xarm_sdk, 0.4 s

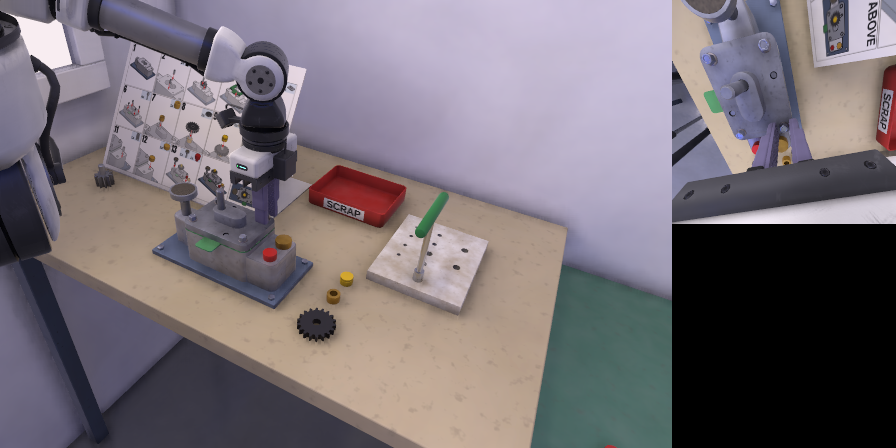R 622 19 102, 0 0 -100, 100 2 0, 16. Base. Camera 124 -336 517, 74 34 -58, 46 -88 7
arm.set_servo_cartesian([621.8, 18.9, 101.6, 180.0, 0.3, 91.2])
arm.set_gripper_position(125)
base.move(0.0, 0.0, 0.0)

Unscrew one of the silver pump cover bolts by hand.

arm.set_servo_cartesian([621.8, 19.9, 100.5, 180.0, 0.3, 73.9])
